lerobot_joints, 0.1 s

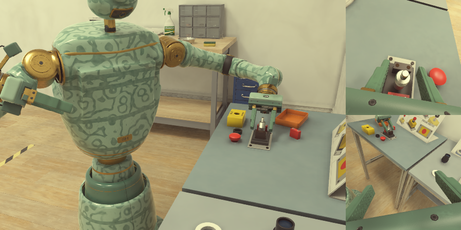R joints 44 58 6 115 -96 105 -87, 452 -266 1099, 24 85 -47, 94 -7 35, 110. L joints 3 72 9 110 -88 64 -65, 492 355 908, 47 -63 -62, -81 -59 0, 50. Torso joints 237. Base. Camera 1137 -410 1345, -78 50 -38, 54 84 -2
{"right_j1.pos": 44.3, "right_j2.pos": 57.6, "right_j3.pos": 5.8, "right_j4.pos": 114.5, "right_j5.pos": -95.8, "right_j6.pos": 104.7, "right_j7.pos": -86.6, "right_grip.pos": 100, "left_j1.pos": 2.6, "left_j2.pos": 72.5, "left_j3.pos": 9.0, "left_j4.pos": 109.9, "left_j5.pos": -88.4, "left_j6.pos": 64.3, "left_j7.pos": -65.1, "left_grip.pos": 45, "t1.pos": 237.3, "forward.pos": 0.0, "left.pos": 0.0, "turn_left.pos": 0.0}

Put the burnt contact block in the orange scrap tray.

{"right_j1.pos": 44.3, "right_j2.pos": 57.6, "right_j3.pos": 5.9, "right_j4.pos": 114.5, "right_j5.pos": -95.8, "right_j6.pos": 104.8, "right_j7.pos": -86.6, "right_grip.pos": 100, "left_j1.pos": 6.6, "left_j2.pos": 72.1, "left_j3.pos": 2.6, "left_j4.pos": 109.5, "left_j5.pos": -88.9, "left_j6.pos": 61.0, "left_j7.pos": -63.7, "left_grip.pos": 43, "t1.pos": 237.0, "forward.pos": -0.1, "left.pos": 0.0, "turn_left.pos": 0.0}
